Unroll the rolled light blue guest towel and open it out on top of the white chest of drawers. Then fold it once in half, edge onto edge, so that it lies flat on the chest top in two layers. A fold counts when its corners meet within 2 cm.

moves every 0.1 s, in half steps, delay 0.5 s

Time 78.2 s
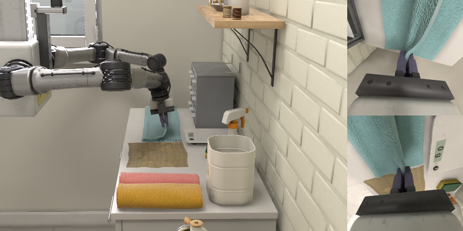C517 R497656714517599500598483504005e455590644 L492656824517599501401517496004e410605855

hold
hold
hold
hold
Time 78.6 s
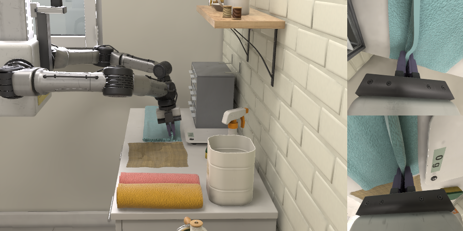C517 R502664715517599500598483504005e456595647 L497664824517599501402517496004e414608852

hold
hold
R500500500500500500540 L500500500500500500540
R500500500500500500540 L500500500500500500540
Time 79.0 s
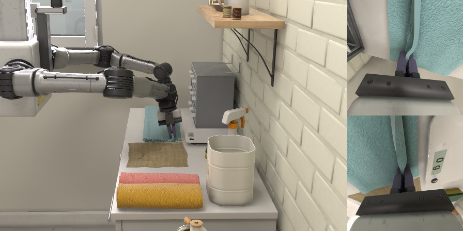C517 R502665715517599500598483504005e456595647 L497665824517599501402517496004e413608852

R500500500500500500540 L500500500500500500540
R500500500500500500540 L500500500500500500540
R500500500500500500540 L500500500500500500534
R500500500500500500533
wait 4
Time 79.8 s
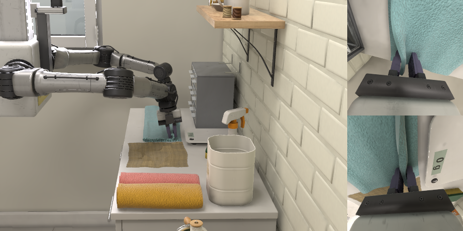C517 R502665715517599500598483504022e456595647 L497665824517599501402517496030e413608852

R500498500 L500496500
R501488498 L503488499499500497500
R503472499499500497500 L503474499
R502454501500500496500 L502456501500500496500
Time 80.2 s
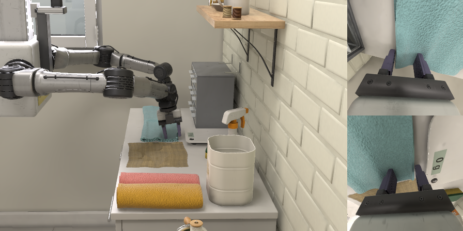C517 R502665715517599500598483504046e456595647 L497665824517599501402517496046e414608852

R497442501500500496500 L497440501
R484434500e493456484 L484432500
R468432499e491450480 L468432499
R454430498e489448479 L454430498
R447430499501500503500 L447430499499500502500
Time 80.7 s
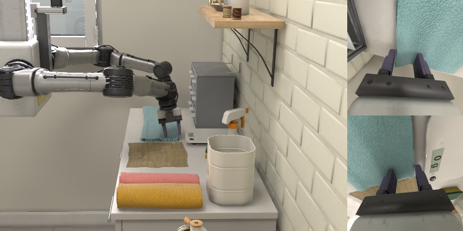C517 R502661715518598500598482504046e455592646 L497661824518598501402518496046e413606853

R447432499500500504500 L447432499500500504500
R456442499500500504500 L454442498
R468458499 L469458498
R481476500 L482476499
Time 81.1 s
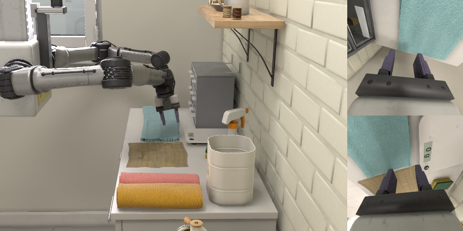C517 R499649715520598500598480504046e454585643 L494649824520598501402520496046e410602855

L491490499499500502500
hold
R500500500
hold
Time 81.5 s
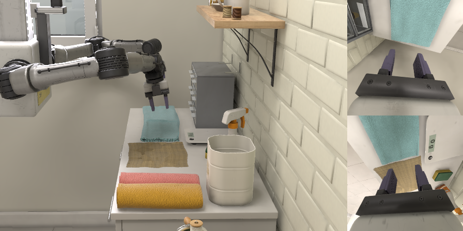C517 R488633714518598500598482504046e451575638 L483633824518598501402518496046e401597860

hold
hold
hold
hold
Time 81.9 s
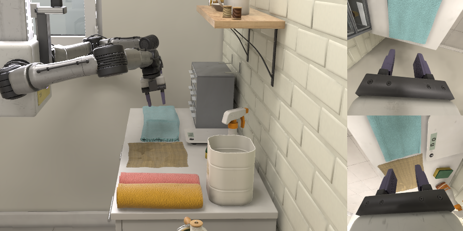C517 R486631714518598500598482504046e451574638 L481631823518598501402518496046e401596861

hold
hold
hold
hold
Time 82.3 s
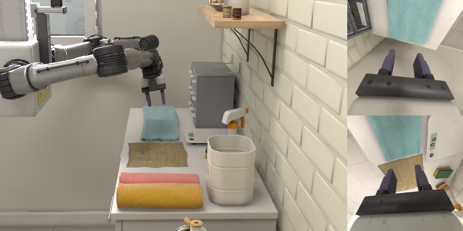C517 R486631714518598500598482504046e451574638 L481631823517598501402517496046e401596860

hold
hold
hold
hold
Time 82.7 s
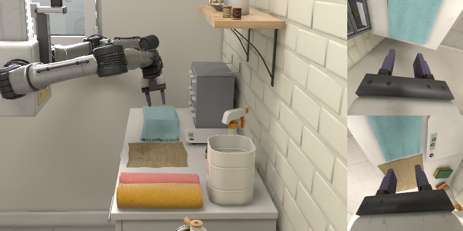C517 R486631714518598500598482504046e451574638 L481631823517598501402517496046e401596860

done
